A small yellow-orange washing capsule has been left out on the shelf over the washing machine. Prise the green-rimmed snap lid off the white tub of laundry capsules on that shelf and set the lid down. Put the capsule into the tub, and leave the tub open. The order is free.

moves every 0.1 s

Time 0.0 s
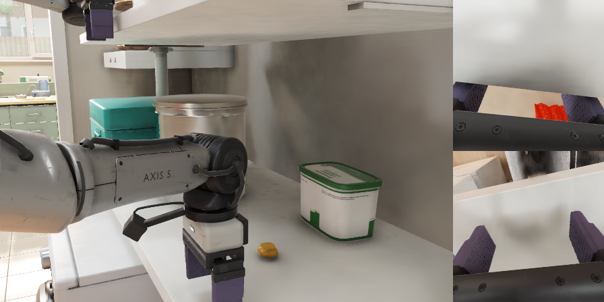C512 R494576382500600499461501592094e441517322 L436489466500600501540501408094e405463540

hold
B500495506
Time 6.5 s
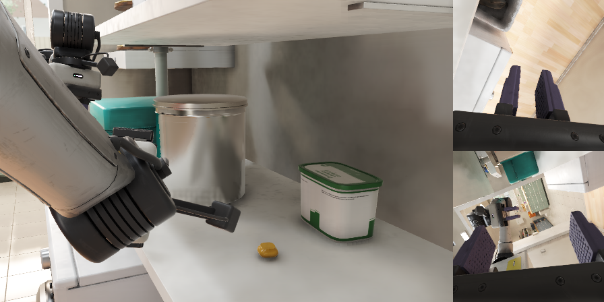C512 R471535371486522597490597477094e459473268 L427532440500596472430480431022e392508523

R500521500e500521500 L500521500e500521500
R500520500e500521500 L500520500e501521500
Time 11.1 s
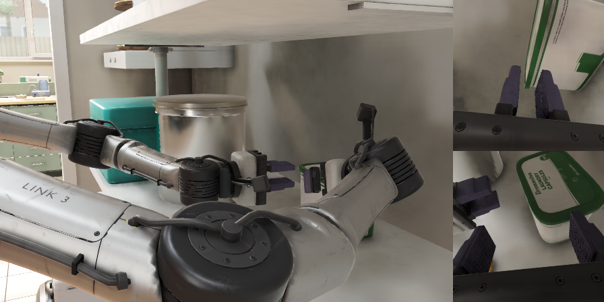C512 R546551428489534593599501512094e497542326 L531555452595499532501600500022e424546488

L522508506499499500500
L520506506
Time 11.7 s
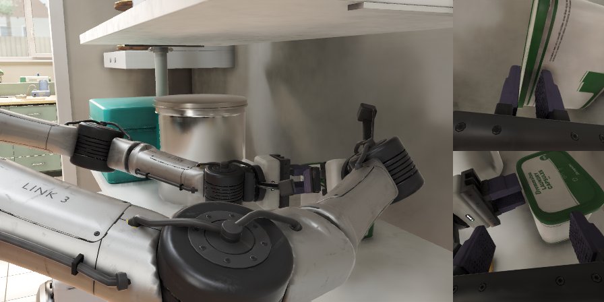C512 R546551428489534593599501512094e497542326 L542557455595499532501600500022e428546480

L504500501
L503500500
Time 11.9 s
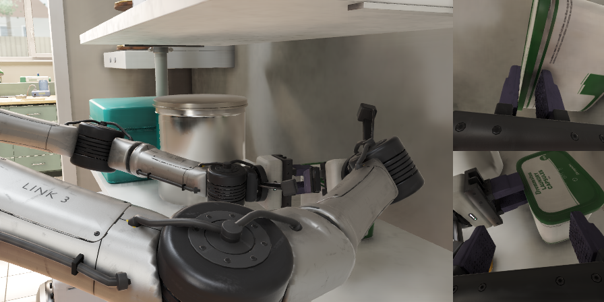C512 R546551428489534593599501512094e497542326 L543557456595499532501600500022e428546479

hold
L500500501
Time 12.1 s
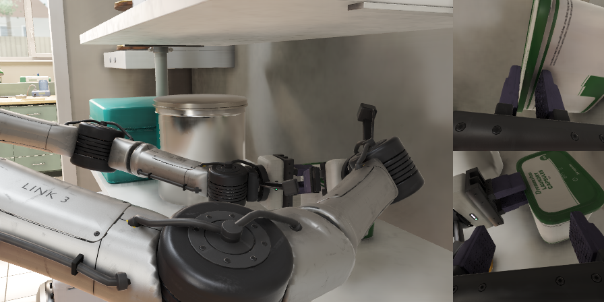C512 R545551428489534593599501512094e497542326 L543557456595499532501600500022e428546479

hold
hold
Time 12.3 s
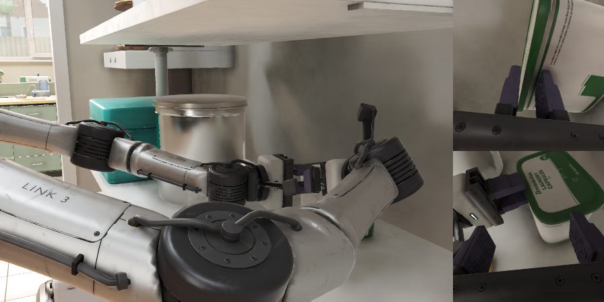C512 R546551428489534593599501512094e497542326 L543557456595499532501600500022e428546479

hold
L500500500500500500478
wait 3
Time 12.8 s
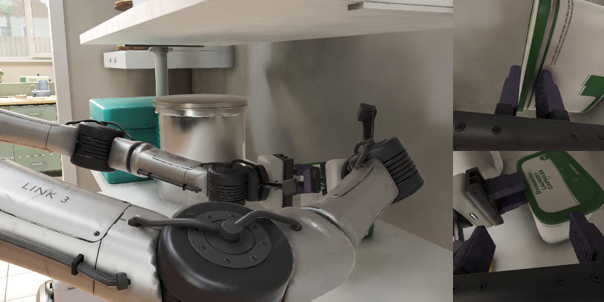C512 R545551428489534593599501512094e497542326 L543557456595499532501600500018e428546479

hold
hold
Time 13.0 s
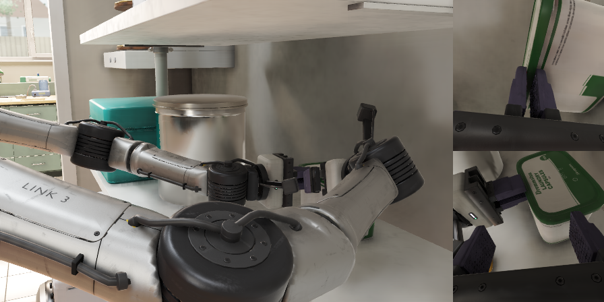C512 R546551428489534593599501512094e497542326 L543557456595499532501600500009e428546479

hold
hold
R500504500 L498502501500501500500
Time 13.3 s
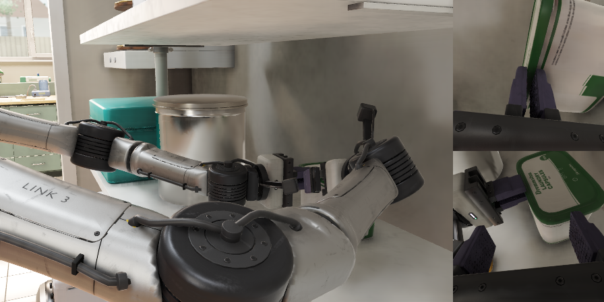C512 R546551428489534593599501512094e497542326 L543557456595499532501600500009e428546479

R501511501 L494501502500503500500
R500524503 L486501504500507501500e489498525
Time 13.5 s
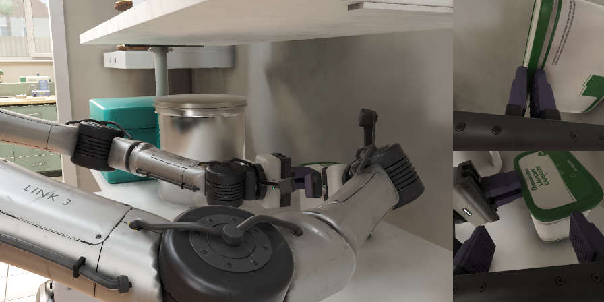C512 R546554428489534593599501512094e497543326 L541557456596499529501600500009e427546481

R498538506 L476501506500511501500e481497538
R498546509 L473501508500513500500e478499539
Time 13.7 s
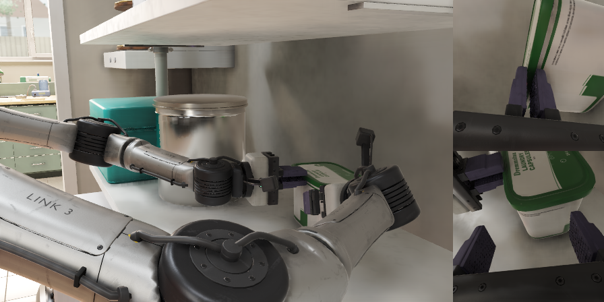C512 R546563430488534593599501512094e496547328 L536557458598499520501600500009e424545489

R498543511 L478502507500511500500
R499533511 L487502504500506500500
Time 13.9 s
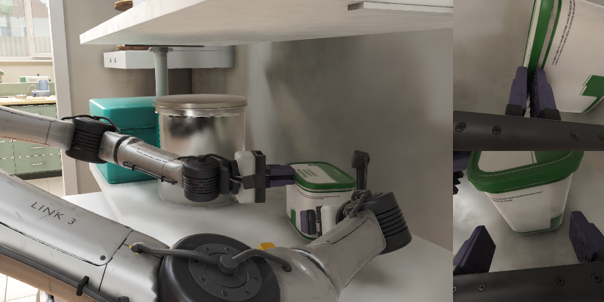C512 R545572433488534593599501512094e495551331 L532557459599499512501600500009e419545496

R500523509 L494502501
R500513506 L498502499500501501500
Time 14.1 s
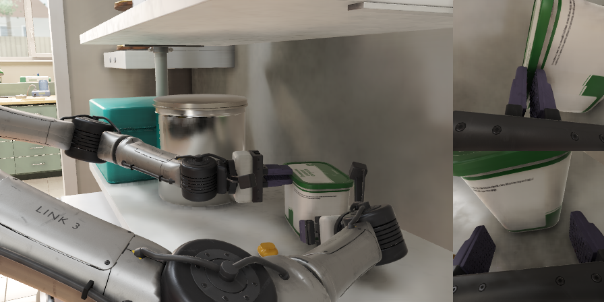C512 R545576434488534593599501512094e494554334 L531557459599499512501600500009e418545498

R499505503
L499502499
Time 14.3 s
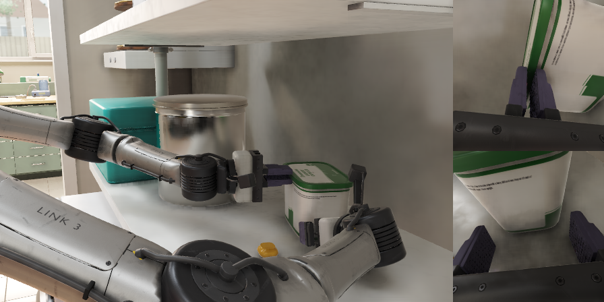C512 R545577435489534593599501512094e494555335 L531557459599499511501600500009e418545498

L499502499500500500500
hold
hold
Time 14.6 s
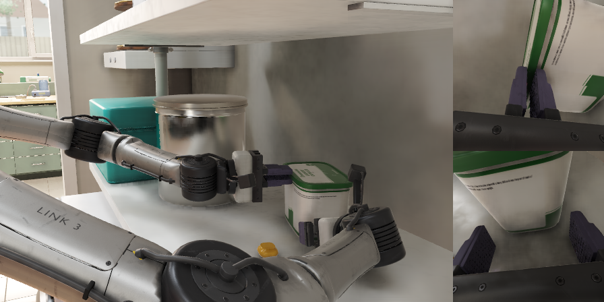C512 R545577435489534593599501512094e494555335 L531557459599499511501600500009e418545498

R499500502
R499501505
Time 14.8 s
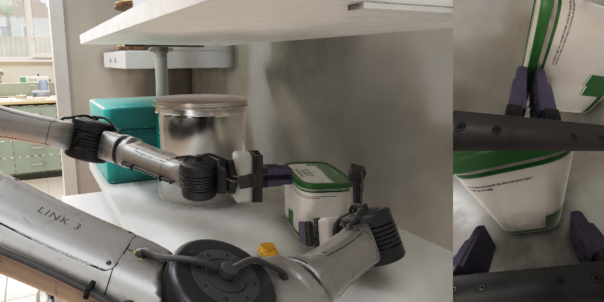C512 R545577436489534593599501512094e494555335 L531557459599499511501600500009e418545498

R499501508
R498500509
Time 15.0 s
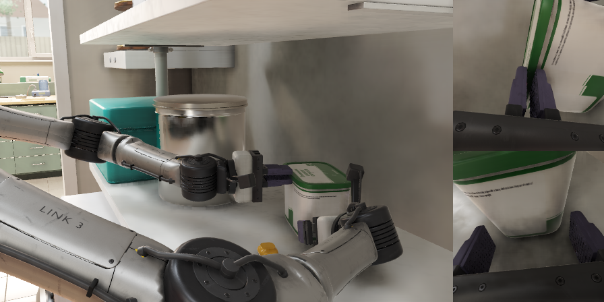C512 R545577438489534593599501512094e494555337 L531557459599499511501600500009e418545498

R498500509
R499500509
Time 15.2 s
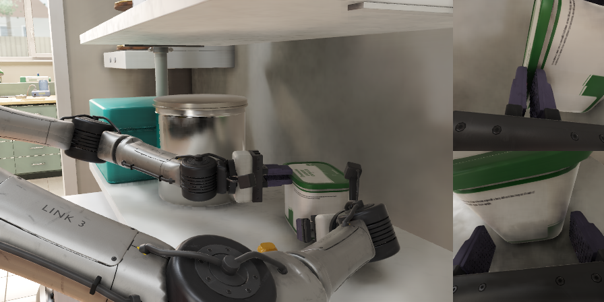C512 R545577440489534593599501512094e495555338 L531557459599499511501600500009e418545498

R499500508500501500500
R498500506
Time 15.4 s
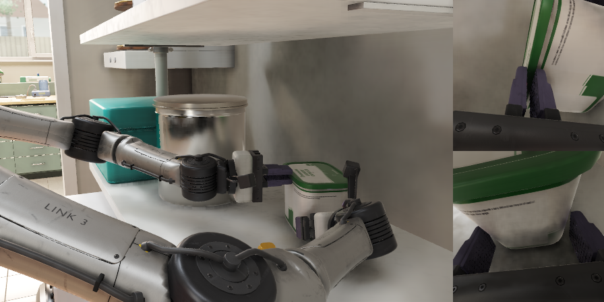C512 R545577441489534594599501511094e495555340 L531557459599499511501600500009e418545498

R498501503
hold
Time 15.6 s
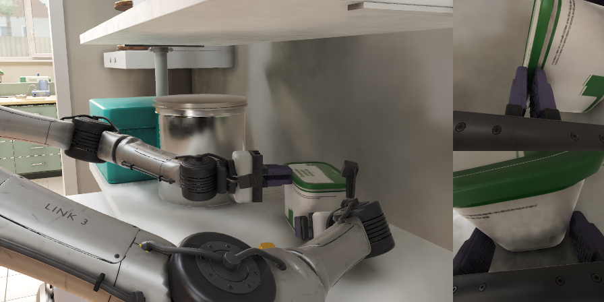C512 R544577442489534594599501511094e495555340 L531557459599499511501600500009e418545498

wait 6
R499501499500500500460
R499501499500500500460
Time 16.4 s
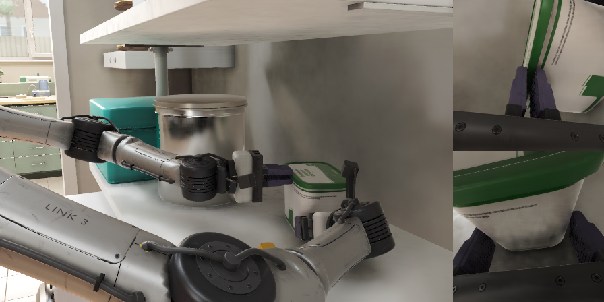C512 R544577442489534594599501511094e495555340 L531557459599499511501600500009e418545498

R499500500500500500460
hold
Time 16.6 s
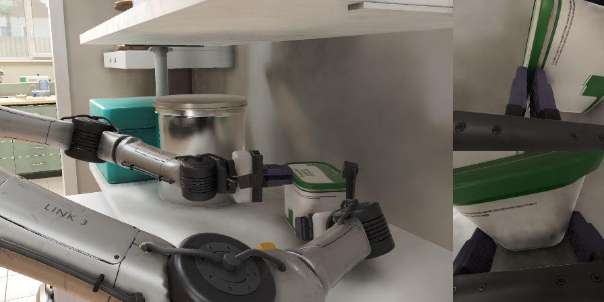C512 R544577442490534594599501511090e495555340 L531557459599499511501600500009e418545498

R499500500500499500490
R499500500500499500490
R499500500500500500490 L499501499
hold
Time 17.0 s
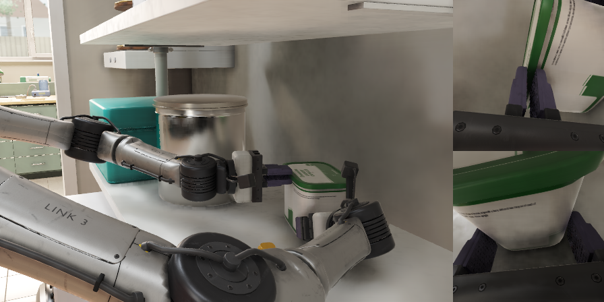C512 R544577442490534593599501511089e495555340 L531557459599499511501600500009e418545498

L500499500
L500497500
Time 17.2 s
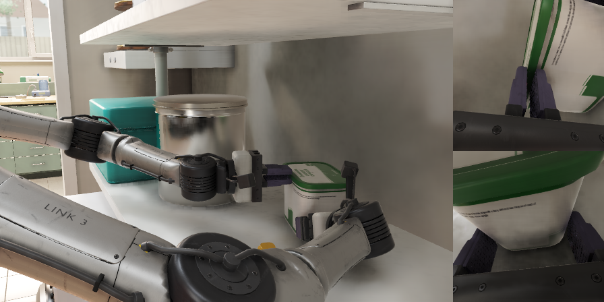C512 R544577442490534593599501511089e495555340 L531557459599499511501600500009e418545498

L500495500
L500492500
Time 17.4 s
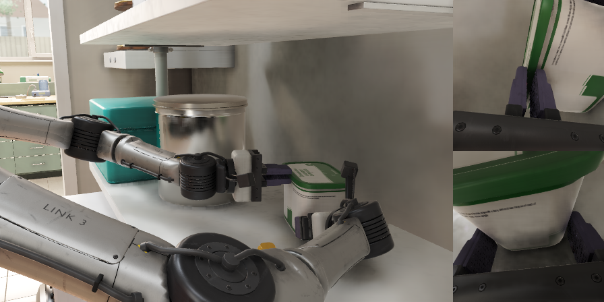C512 R544577442489534593599502511089e495555340 L531556459599500511500600500009e418545498

L501490500
L502491501
